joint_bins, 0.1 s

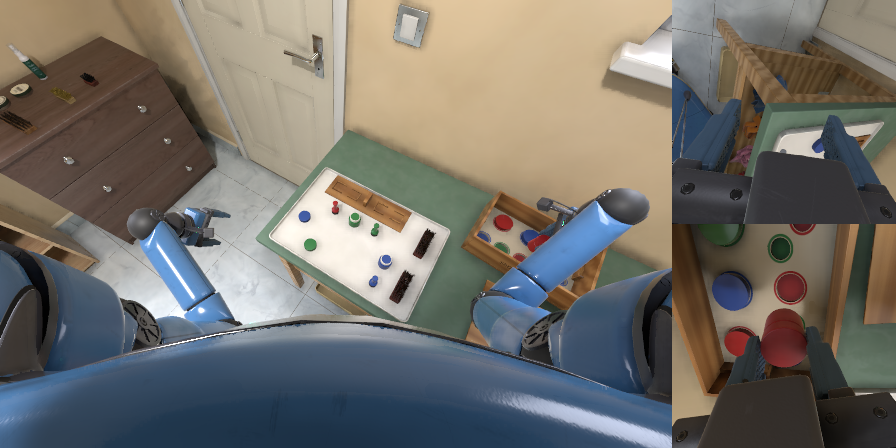R joints 49 19 102 1 -114 68, 396 -570 156, 10 -8 -99, -89 44 -12, 42. L joints 40 0 111 29 -102 34, 436 373 98, 39 -29 -87, 81 -34 48, 80. Torso joints 671. Base. Camera 93 2 817, 46 1 -89, 3 -100 0

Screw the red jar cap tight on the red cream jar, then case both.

130 130 125 128 128 126 87 128 128 128 128 129 128 178 128 128 128 128
